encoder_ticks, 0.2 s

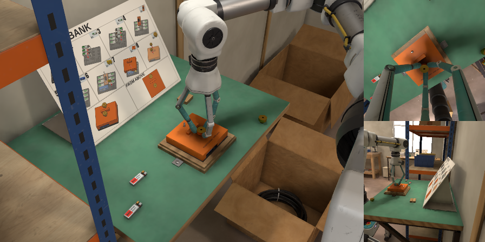R joints 111 60 -104 116 -83 86 37, 439 -209 909, 0 0 -100, -95 -32 0, 19, tips 0 -16 199, 14 7 199, -11 10 198. Torso joints 280. Camera 94 429 1582, 40 -63 -66, -85 -53 -1
3315,2725,866,3372,1104,3031,2471,19,0,-16,199,14,7,199,-11,10,198,280

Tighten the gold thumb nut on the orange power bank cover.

3316,2723,867,3373,1101,3034,2590,4,0,-7,196,-1,4,194,-4,-5,193,280
